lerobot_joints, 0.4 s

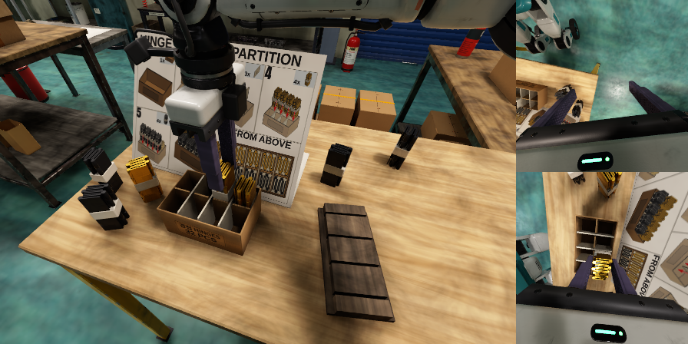R joints 115 3 -102 78 -63 86 4, 446 42 122, 0 0 -100, 92 -39 0, 44. L joints -6 123 22 89 123 -103 11, 377 461 256, 0 0 -100, 0 100 0, 128. Torso joints 294. Base. Head -3 45. Camera 152 -4 415, 71 -4 -71, -5 -100 0
{"right_j1.pos": 114.8, "right_j2.pos": 2.7, "right_j3.pos": -102.0, "right_j4.pos": 77.7, "right_j5.pos": -63.4, "right_j6.pos": 85.8, "right_j7.pos": 4.2, "right_grip.pos": 34, "left_j1.pos": -6.4, "left_j2.pos": 122.6, "left_j3.pos": 21.7, "left_j4.pos": 88.7, "left_j5.pos": 122.9, "left_j6.pos": -102.6, "left_j7.pos": 10.6, "left_grip.pos": 100, "t1.pos": 294.0, "forward.pos": 0.0, "left.pos": 0.0, "turn_left.pos": 0.0, "pan.pos": -3.0, "tilt.pos": 45.0}

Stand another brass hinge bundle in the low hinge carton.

{"right_j1.pos": 113.2, "right_j2.pos": 2.8, "right_j3.pos": -102.9, "right_j4.pos": 78.8, "right_j5.pos": -64.7, "right_j6.pos": 84.1, "right_j7.pos": 4.7, "right_grip.pos": 26, "left_j1.pos": -6.3, "left_j2.pos": 122.6, "left_j3.pos": 21.6, "left_j4.pos": 88.8, "left_j5.pos": 122.9, "left_j6.pos": -102.6, "left_j7.pos": 10.6, "left_grip.pos": 100, "t1.pos": 294.2, "forward.pos": 0.0, "left.pos": 0.0, "turn_left.pos": 0.0, "pan.pos": -2.9, "tilt.pos": 45.0}
